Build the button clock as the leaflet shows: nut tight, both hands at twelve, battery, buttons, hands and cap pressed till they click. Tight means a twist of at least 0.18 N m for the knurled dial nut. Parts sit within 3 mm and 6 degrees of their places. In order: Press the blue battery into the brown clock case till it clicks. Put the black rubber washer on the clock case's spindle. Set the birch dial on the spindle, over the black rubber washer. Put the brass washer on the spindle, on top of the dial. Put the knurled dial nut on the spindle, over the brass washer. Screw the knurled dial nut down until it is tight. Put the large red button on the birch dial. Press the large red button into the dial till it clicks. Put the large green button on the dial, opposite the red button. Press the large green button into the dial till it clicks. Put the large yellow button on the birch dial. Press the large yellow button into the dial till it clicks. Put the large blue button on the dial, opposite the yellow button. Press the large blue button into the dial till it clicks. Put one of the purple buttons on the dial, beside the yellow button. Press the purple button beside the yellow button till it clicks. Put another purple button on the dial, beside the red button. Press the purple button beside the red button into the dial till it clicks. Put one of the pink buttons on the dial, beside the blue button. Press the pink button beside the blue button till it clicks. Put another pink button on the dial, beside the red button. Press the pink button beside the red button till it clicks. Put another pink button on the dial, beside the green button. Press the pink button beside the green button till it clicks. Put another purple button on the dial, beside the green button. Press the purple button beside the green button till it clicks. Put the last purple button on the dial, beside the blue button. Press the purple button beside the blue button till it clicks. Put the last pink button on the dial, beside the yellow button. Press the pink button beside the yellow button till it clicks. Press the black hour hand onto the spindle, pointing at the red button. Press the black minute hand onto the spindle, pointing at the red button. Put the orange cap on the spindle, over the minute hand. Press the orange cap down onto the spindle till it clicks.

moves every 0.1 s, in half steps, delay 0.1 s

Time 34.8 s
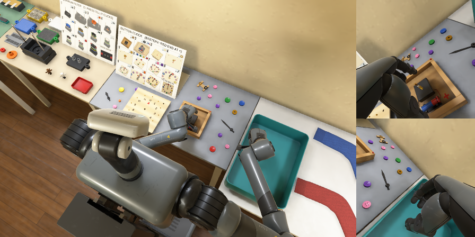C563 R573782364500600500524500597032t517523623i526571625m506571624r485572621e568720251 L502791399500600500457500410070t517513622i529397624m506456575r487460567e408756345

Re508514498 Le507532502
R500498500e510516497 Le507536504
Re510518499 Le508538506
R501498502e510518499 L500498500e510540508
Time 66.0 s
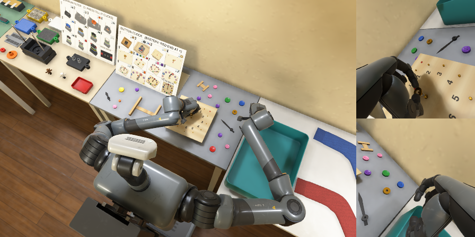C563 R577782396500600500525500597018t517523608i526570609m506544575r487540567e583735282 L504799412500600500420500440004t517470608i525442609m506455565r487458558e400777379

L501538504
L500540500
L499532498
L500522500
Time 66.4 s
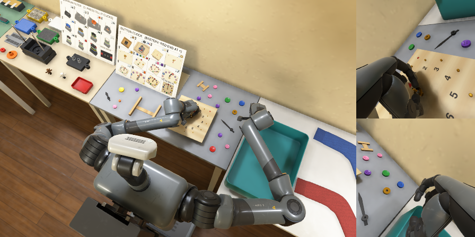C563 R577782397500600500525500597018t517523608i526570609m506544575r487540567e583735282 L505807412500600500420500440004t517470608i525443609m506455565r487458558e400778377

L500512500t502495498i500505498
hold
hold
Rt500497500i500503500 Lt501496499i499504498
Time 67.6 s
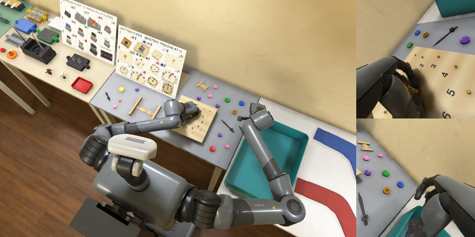C563 R577782396500600500525500597025t517518608i526574609m506544575r487540567e583735282 L505809412500600500420500440013t517476607i526435609m506456567r487458559e399779376

Li501494500m500500506r500501505
R499500504500496500500 L498500501t500500501i500498500m500500506r500501505
R492502523500484500500 L493480504t500498500i500502500m500501504
R483504546500470500500 L484452508500498500500t500492498i499509497m500501500r500499500
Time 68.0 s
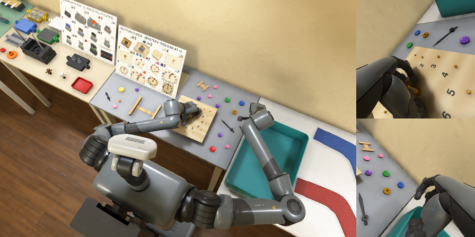C563 R577782397500600500522500598025t517518608i526574609m506544575r487540567e583735282 L504809412500600500420500440017t518477608i526431609m506456574r487460565e399779376

R473514571498450501500 L468422519500496500500t501486495i499514494m500500497r500500497
R468528589500432500500 L448408530500494500500t501486495i499513494m500500497r500500497
R471552584499422498500 L423422545500494500500t499504501i500496502m500500502r500501502
R479576568499420498500 L403450557498492501500t499508503i501490505m500500503r500500503
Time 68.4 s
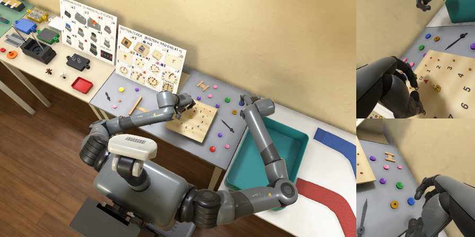C563 R570789415500600499472501596025t517518608i526574609m506544575r487540567e579739303 L493791419500600501422501437000t518465604i525444604m506456572r487460564e392774380

R486592547500424500500 L392476562498492501500
R491600529502430499500 L390492562501494502500
R496584516501444498500 L388500563501494502500
R498558509501462498500 L388500563500492500500
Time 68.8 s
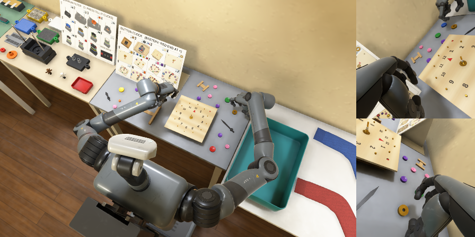C563 R567807423499600499431500573025t517518608i526574609m506544575r487540567e570744319 L472788431500600500425500433012t517473607i526434609m506456575r487460566e380770377

R499530504499480498500 L390502562500492500500
L395506559500492500500
L421516546501494502500
L451526527501496502500
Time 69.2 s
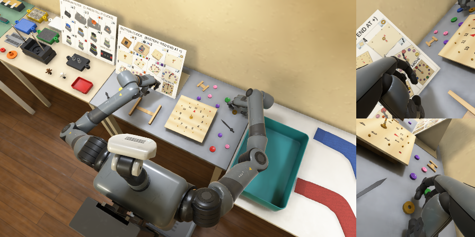C563 R566812424500600500422500563025t517518608i526574609m506544575r487540567e563745328 L448790445500600500430500429012t517473607i526434609m506456575r487460567e367764369

L476520512
L493508504
hold
hold
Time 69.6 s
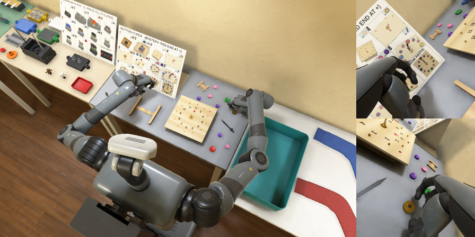C563 R567813424500600500422501563025t517518608i526574609m506544575r487540567e563745328 L444792446500600500430500428012t517473607i526434609m506456575r487460567e366764368

hold
hold
R488514503
R479528508
R481534507
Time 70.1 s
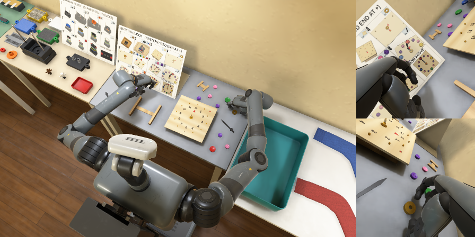C563 R564816424500600499423500563025t517518608i526574609m506544575r487540567e561746329 L445792446500600500430500428012t517473607i526434609m506456575r487460567e366764368

R493530504
R498518501
hold
R499508498500500500500i500501501
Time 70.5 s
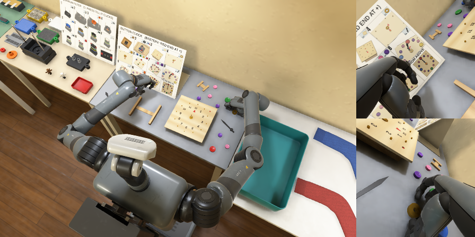C563 R563819425500600500423500563025t517518608i526574608m506544575r487540567e559747331 L444792446500600500430500428012t517473607i526434609m506456575r487460567e366764368

hold
hold
R501504498t500503500i500498501
R501502496t500505500i499496501
R501500496
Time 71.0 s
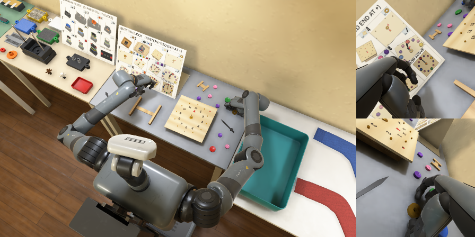C563 R563819425500600500423500563023t517519608i526573608m506544575r487540567e560747330 L444792446500600500430500428012t517473607i526434609m506456575r487460567e366764368

Rt500504500i499496501
Ri499495500
hold
Rt500502500i499495500
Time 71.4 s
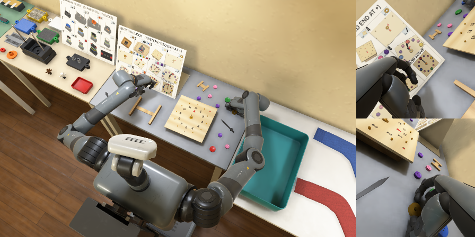C563 R563819424500600500423500563016t517524608i526567609m506544575r487540567e560748330 L445792446500600500430500428012t517473607i526434609m506456575r487460567e366764368

Rt500503500i499495500
Rt500501500i500500501
R502500499t500500499i500499499m500500499r500500499
Rt501503498i500497498m500500497r500500497
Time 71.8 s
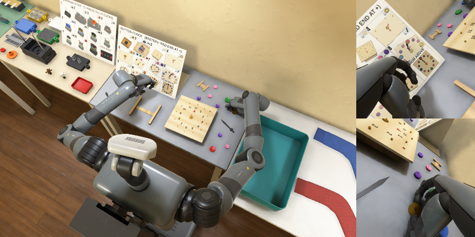C563 R563818424500600500423500563014t517525608i526565609m506544575r487540567e560747330 L444792446500600500430500428012t517473607i526434609m506456575r487460567e366764368

Rt501505498i500495497
Rm500500497r500500497
Rt501505499i500494498m500500497r500500497
Rm500500497r500500497
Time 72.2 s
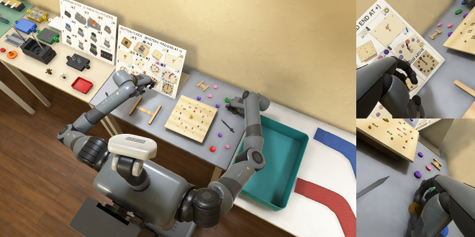C563 R563819424500600500423500563012t517526607i526564608m506544572r487540564e560747330 L445792446500600500430500428012t517473607i526434609m506456575r487460567e366764368

Rm500500497r500500497
Ri500493498m500500497r500500497
hold
Rm500500497r500501497
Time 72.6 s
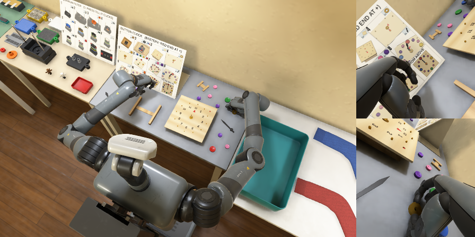C563 R563819424500600500423500563011t517527607i526564609m506544568r487540560e560747330 L445792446500600500430500428012t517473607i526434609m506456575r487460567e366764368

R498496501500498500500
R494478500500490500500m500500497
R485454498500480500500r500501499
R471426493500466500500
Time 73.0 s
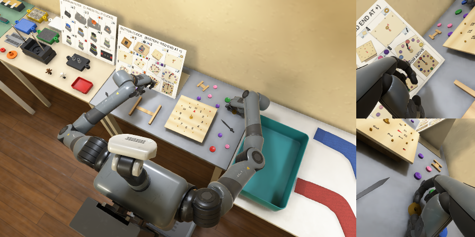C563 R563817424500600500421500561011t517527608i525564609m506544565r487541558e560747330 L445792446500600500430500428012t517473607i526434609m506456575r487460567e366764368

R454408491498452501500e506460513
R430410487498438501500e496458524
R406430481498428501500e485470529
R389458478499426502500e476484533
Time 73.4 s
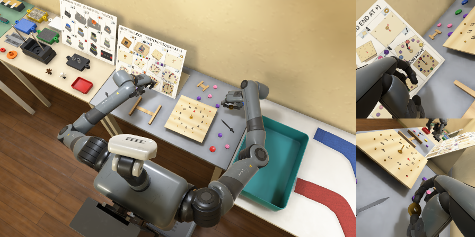C563 R553799422501600501405501530011t517527608i525564609m506544564r487542557e562740332 L445792446500600500430500428012t517473607i526434609m506456575r487460567e366764368

R380480476496426501500
R375496475496428501500
R375500475498430501500
R379506474498430501500
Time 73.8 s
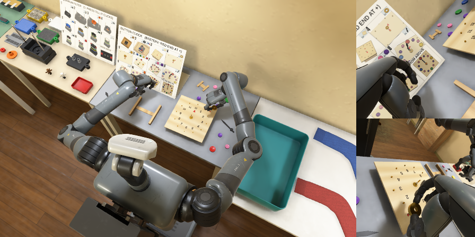C563 R529793417500600500403500476011t517527608i525564609m506544564r487542557e555738339 L445792446500600500430500428012t517473607i526434609m506456575r487460567e366764368

R391510477498436501500
R421518484498450501500
R454524489498468501500
R480516495500484500500
